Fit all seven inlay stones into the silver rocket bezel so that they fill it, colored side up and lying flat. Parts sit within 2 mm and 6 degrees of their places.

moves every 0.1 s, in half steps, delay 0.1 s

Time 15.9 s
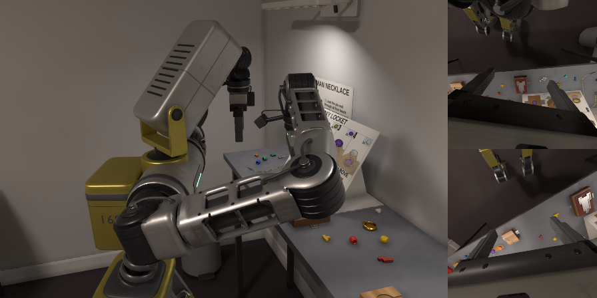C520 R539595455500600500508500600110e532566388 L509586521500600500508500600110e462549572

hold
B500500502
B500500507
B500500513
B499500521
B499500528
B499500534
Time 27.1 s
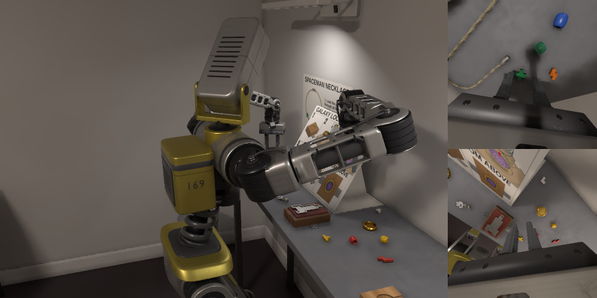C520 R592619521504600506590499457018e587564446 L553653673500600500406500533036e501574628

R516510495504538502500
R514510496503538501500
R516512495501538502500e498496497
R516512495502538503500e498496497
R516512495504538502500
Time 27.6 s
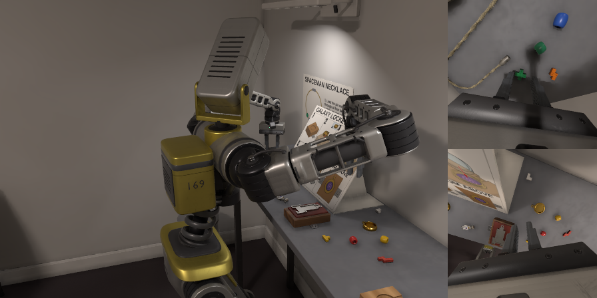C520 R596622520504600507570502428018e587564444 L553653673500600500406500533036e501574628

R514512496503538501500
R516514495503538501500
R516514495502538503500
R517514494502538503500
R518514498504536502500
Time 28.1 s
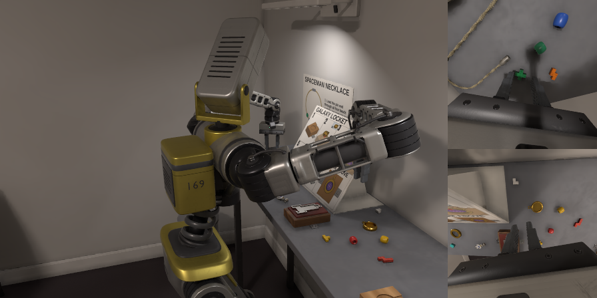C520 R600625518504600508540506409018e587565443 L553653673500600500406500533036e501574628

R517514501504536502500
R516514500504538502500
R516512500504538502500
R514512501502538503500
R515514502502538503500
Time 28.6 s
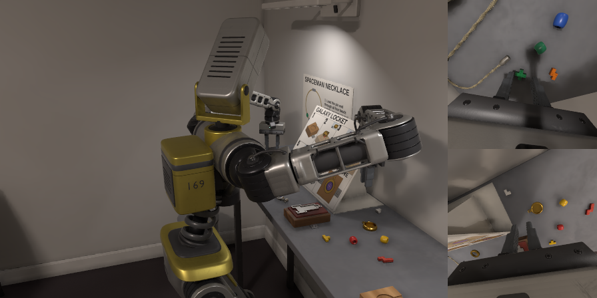C520 R605629518505599510506509401018e588566442 L553653673500600500406500533036e501574628

R516516504502538503500
R515516505504538502500
R512516504504538502500e500496507
R512516504504538502500e501498509
R515514505504538502500
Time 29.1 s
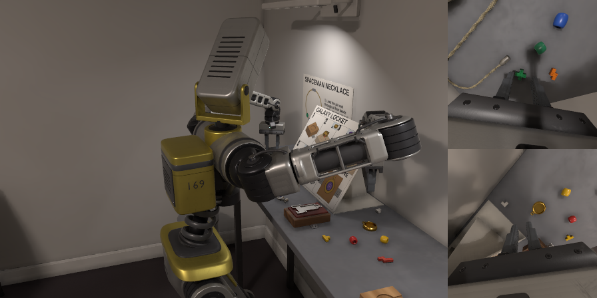C520 R609633519506599511468512406018e588567445 L553653673500600500406500533036e501574628

R516514504502538503500
R516514504502538503500
R513516506504538502500
R513514506504538502500
R513514506505536504500
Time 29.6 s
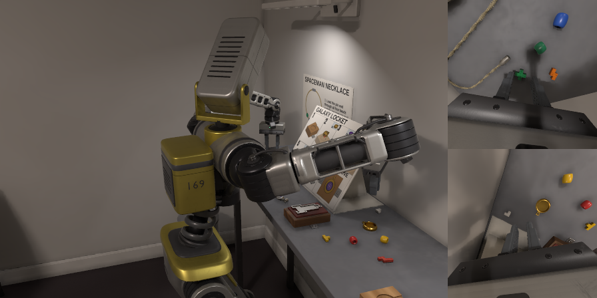C520 R612637521507599511439513421018e589568446 L553653673500600500406500533036e501574628

R513514506503536505500
R511516507503538505500
R511516510504538502500
R511518510504538502500
R510516508505538504500
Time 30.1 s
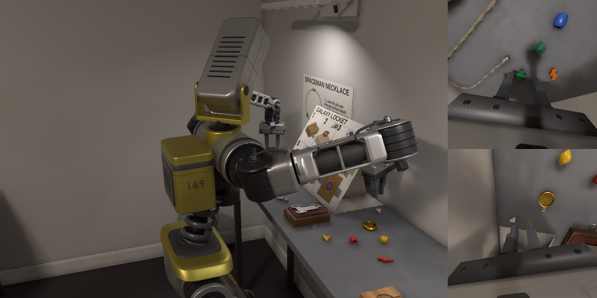C520 R616641523507599512416513447018e589570449 L553653673500600500406500533036e501574628

R511518507503536505500
R513524511502532503500
R514532515502526503500
R514538515503514501500
R512540512
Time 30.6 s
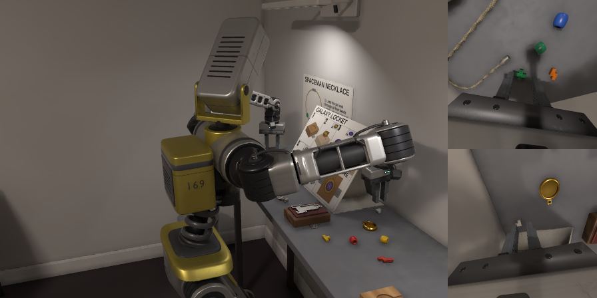C520 R619648526507599513404510474018e590573453 L553653673500600500406500533036e501574628

R506526506
R504508502500500500500
hold
hold
R498504501
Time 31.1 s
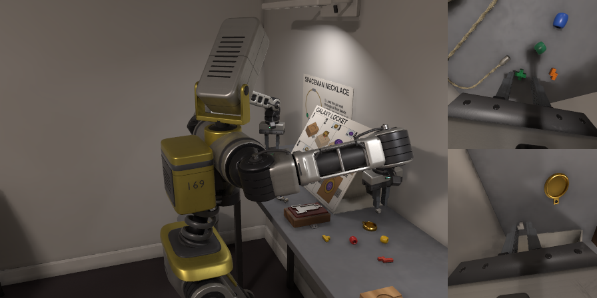C520 R620652527507599513404510474018e591577455 L553653673500600500406500533036e501574628

R499508503
hold
R500502500
hold
hold
L504514502500502500500
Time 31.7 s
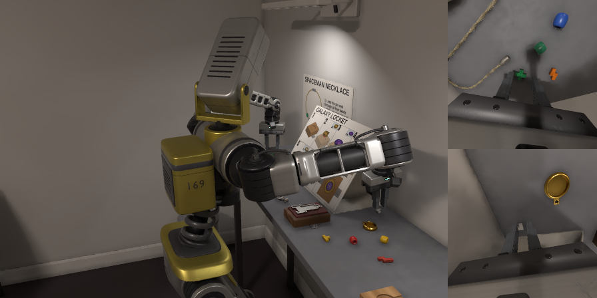C520 R620653527507599513404510474018e591577456 L553653673500600500406500533036e501574628

L508526505e525510494
L507530503e536502490
L504522502e534494486
L501514502e524494490
L499508503e512496493
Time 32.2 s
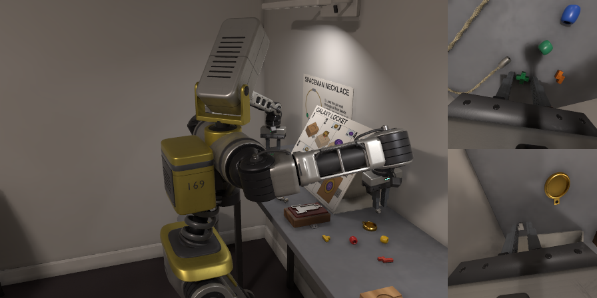C520 R620653527507599513404510474018e591577456 L554659674500600500406500534036e508575626

hold
hold
hold
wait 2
L500500500500500500481
hold
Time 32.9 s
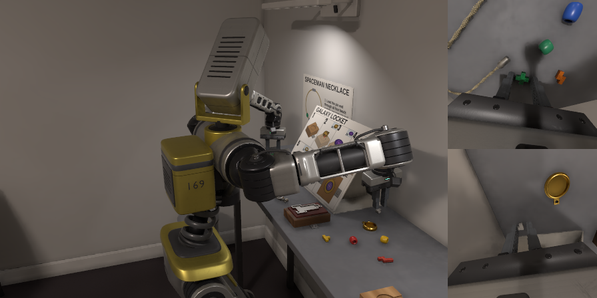C520 R620653527507599513404510474018e591577456 L554660674500600500406500534036e509575625

hold
hold
L500494500
L500484500
L500472500
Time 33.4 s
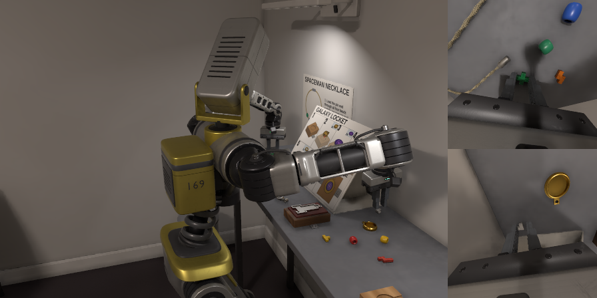C520 R620653527507599513404510474018e591577456 L554659674500600500406500534026e509574625

L500462500
L500462500
L502470499
L502482499
L500492500
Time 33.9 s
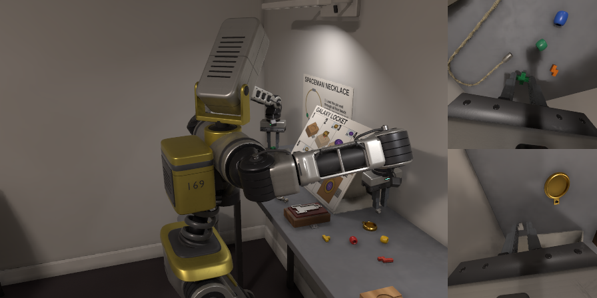C520 R620653527507599513404510474018e591577456 L554650674500600500406500534026e507570625

hold
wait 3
L497498499
L496494500500496500500
L491490501500494500500
L487488501500492500500
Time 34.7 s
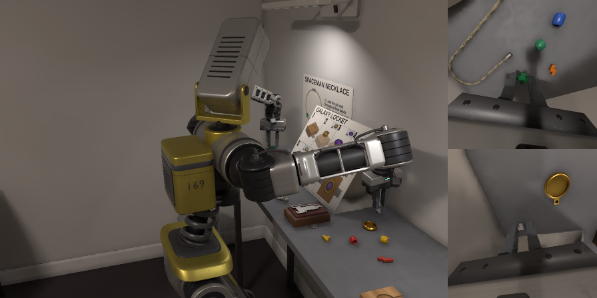C520 R620653527507599513404510474018e591577456 L554649674500600500406500533026e507569625

L483484503500490500500
L480480503500486500500
L477478500498484501500
L474476500498484501500
L469474500500482500500
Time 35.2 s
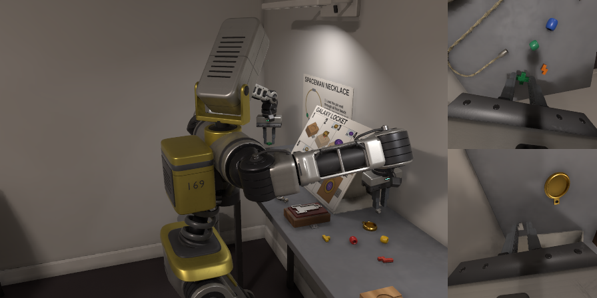C520 R620653527507599513404510474018e591577456 L549645674500600500403500522026e502565625

L466474498500478500500
L465474496500476500500e458480500
L464476494500476500500e456482501
L460478492498476501500e454480498
L459478490498474501500e453480496
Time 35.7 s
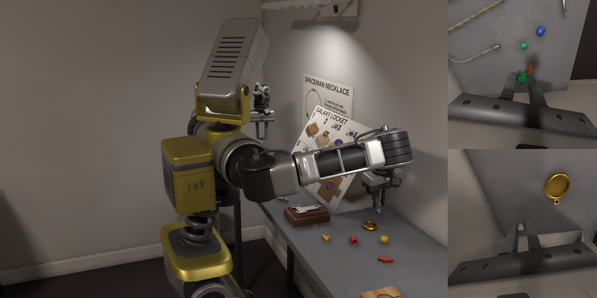C520 R620653527507599513404510474018e591577456 L540638673500600500400500503026e492559625

L458482486500472500500e450482495
L459484483501472502500e448484492
L457486479501472502500e448488492
L459488476498472501500e447490490
L459492471498470501500e447492490
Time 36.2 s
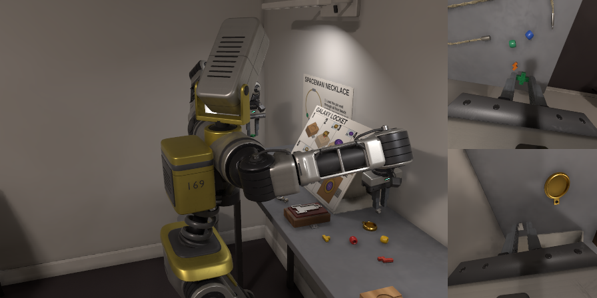C520 R620653527507599513404510474018e591577456 L529633669500600501403500478026e479554623

L461496467498470501500e444494489
L464500461500470500500e443498488
L468502456500470500500e445502487
L472504447498468501500e445506487
L477506439498468501500e446512488
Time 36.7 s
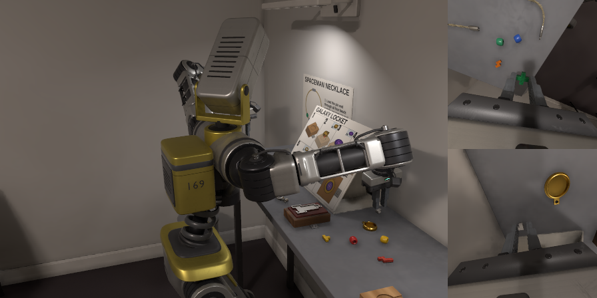C520 R620653527507599513404510474018e591577456 L519632660500600500412501452026e464553620

L484510432498470501500e448520492
L495510426500472500500e454532498
L503506428500476500500e460544503
L509502434498480501500e470556512
L513500441498484501500e482562516
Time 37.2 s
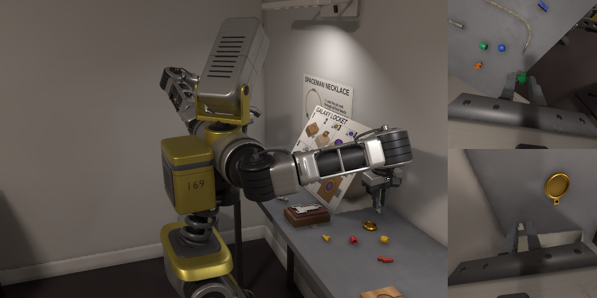C520 R620653527507599513404510474018e591577456 L516634642500600500428501431026e450560619

L516498446500488500500e492560517
L517496447500490500500e499558517
L517492452500492500500e506552517
L515490456498492501500e513550518
L515488460498492501500e515544517
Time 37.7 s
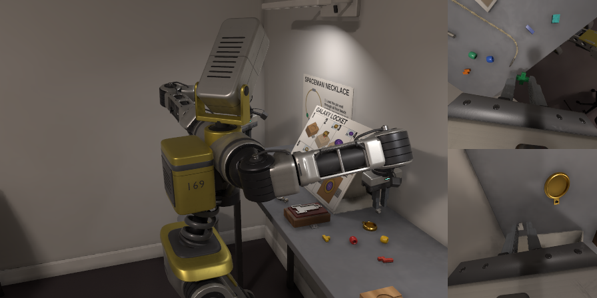C520 R620653527507599513404510474018e591577456 L520633627500600500436500423026e448575623

L517488462500494500500e521538515
L516488465500494500500e523532514
L512486467500494500500e524528513
L512484469500494500500e523522511
L511484472500494500500e523516511
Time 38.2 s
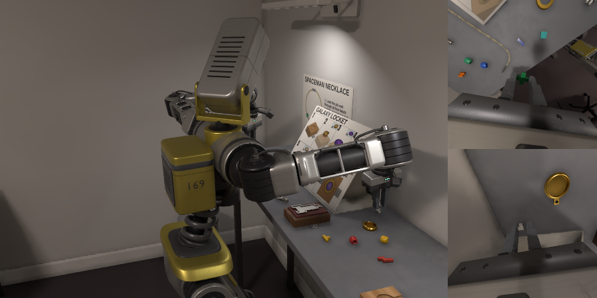C520 R620653527507599513404510474018e591577456 L524630618500600500441500419026e453585627

L509486476498494501500e521510508
L509486480e519508507
Re499496503 L507488481500496500500
L507488484500494500500
L504488488
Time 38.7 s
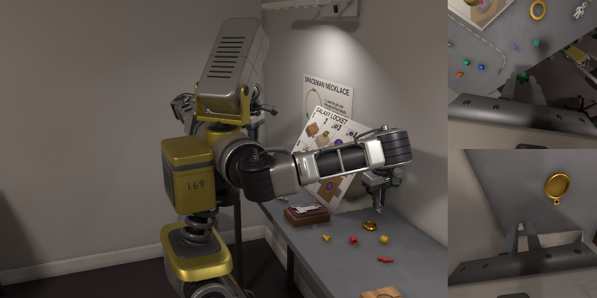C520 R620653527507599513404510474018e591577456 L527626611500600500445500416026e459588629

L504490491500496500500
L504492491
L503494493500498500500
hold
L501498497
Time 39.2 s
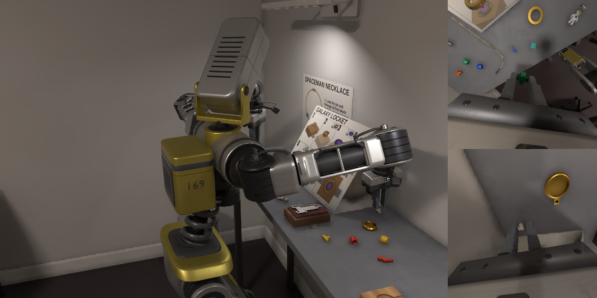C520 R620653527507599513404511474018e591577456 L528623609500600500448500415026e462588630

hold
L500500500
hold
hold
L502502492500496500500
L506506480500494500500
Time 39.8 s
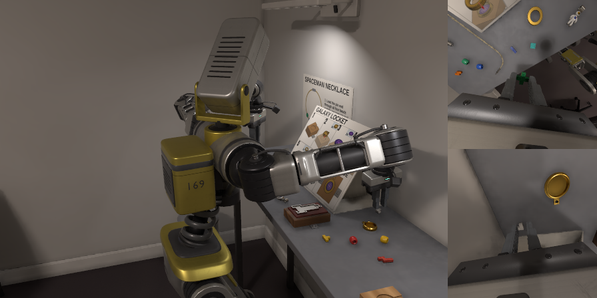C520 R620653527507599513404510474018e591577456 L528623608500600500449500414026e462588630

L517510462500490500500
L525514445501486502500
L535516427503480501500
L544520415503476501500
L547522408502474499500
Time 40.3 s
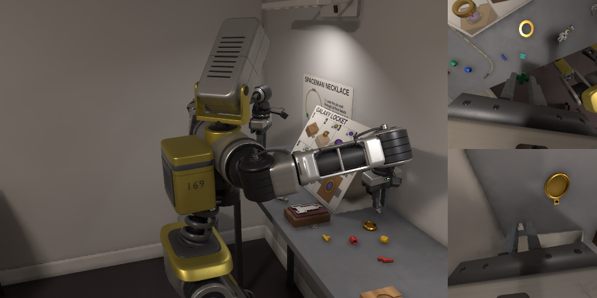C520 R620653527507599513404511474018e591577456 L534627595499600502460501408026e474592632

L546522406502474499500e619518491
L546522406502472499500e615494481
L547520408502472499500e613480471
L546522406500474500500e610476461
L546522406500474500500e608486450
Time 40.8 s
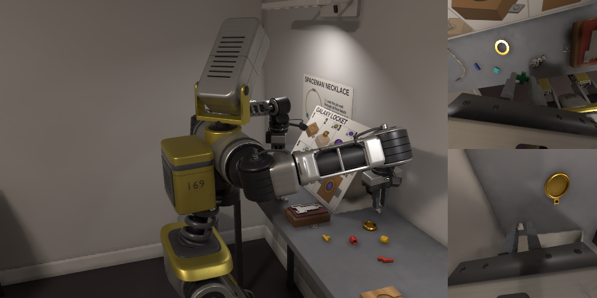C520 R620653527507599513404511474018e591577456 L546632570499600504484503401026e506594628

L548522405502472499500e606500440
L548522405502472499500e600506430
L546524406502474499500
L544528410501474497500
L541532417501476497500
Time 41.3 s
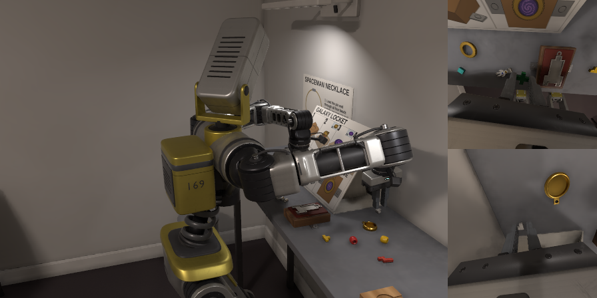C520 R620653527507599513404511474018e591577456 L559639545498600505508506400026e534593611

L536530424502478499500
L526524439502482499500
L519518458501488497500
L511514479499494498500
L505510492500496500500
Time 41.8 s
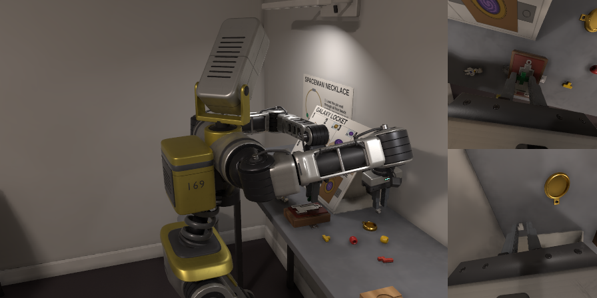C520 R620653527507599513404510474018e591577456 L566645529498600507524507403026e546596595

hold
hold
L500500500
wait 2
L504504502
L508508505500502500500
L507510503
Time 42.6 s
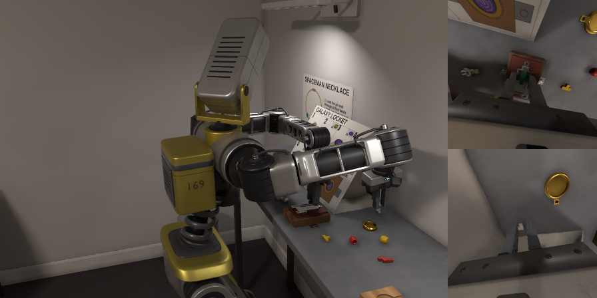C520 R620653527507599513404511474018e591577456 L567647528498600507525507403026e547597593

L503508501
L500508500
L499510503
L498508501
L500506500
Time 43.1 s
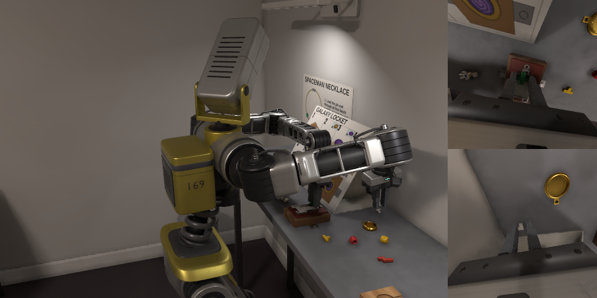C520 R620653527507599513404510474018e591577456 L567649529498600507524507403026e547598594

L499506498
hold
L501506497
L501506495
L502506492
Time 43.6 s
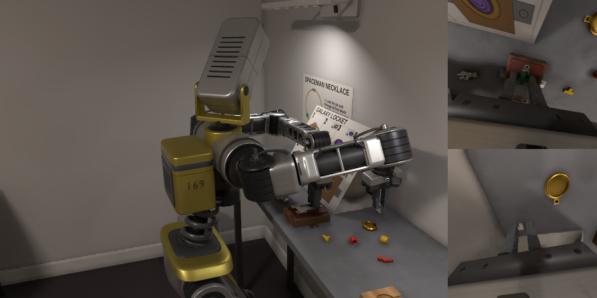C520 R620653527507599513404511474018e591577456 L567650529498600507524507403026e547599594

hold
L501506495
L501502497497500499500
hold
L503502498495500499500
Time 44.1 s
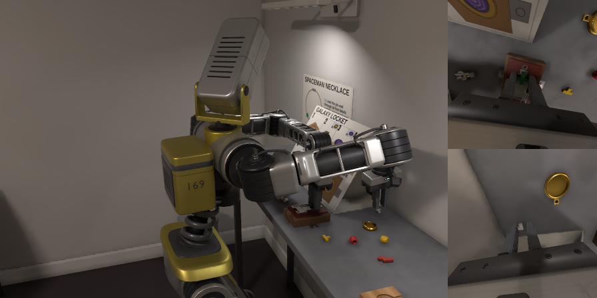C520 R620653527507599513404510474018e591577456 L568650528498600506524506403026e547599593

L503502501495500499500
L504502502493500497500
L504502502495500499500
L507502503495500499500
L505502504
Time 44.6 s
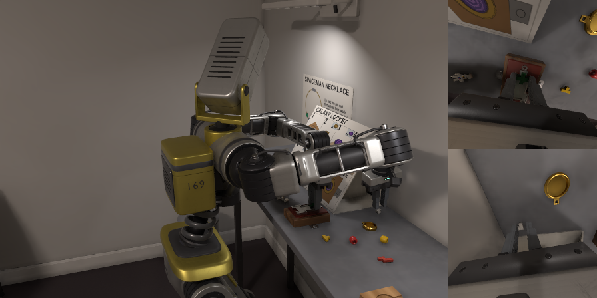C520 R620653527507599513404511474018e591577456 L568651528499600501524501403026e545600595

hold
hold
L504502502499498498514
L504502502499498498506
L504502502502500499500
hold
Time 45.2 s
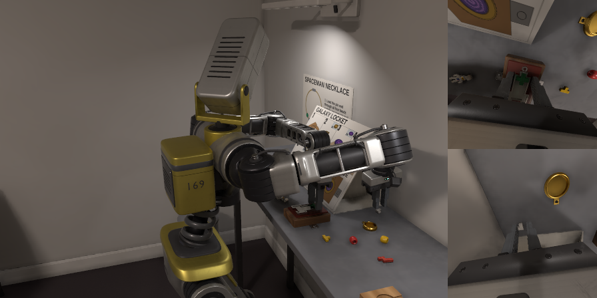C520 R620653527507599513404510474018e591577456 L568651528499600499525499403033e544601597

R504508502497500499500 L500496500
R508522505492500498500 L500486500
R509532506491502496500 L494476513500498500500
R506528506 L485470537
R502520503 L476472564500496500500
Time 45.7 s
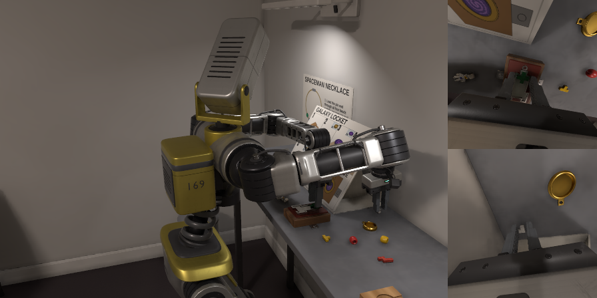C520 R621657528509599509404511474018e591579460 L568648529499600500525500403032e544599597

R501512502 L469480587500496500500
L462490598500494500500
L457498602500494500500
R500500500 L455500603501494502500
L455500603501494502500
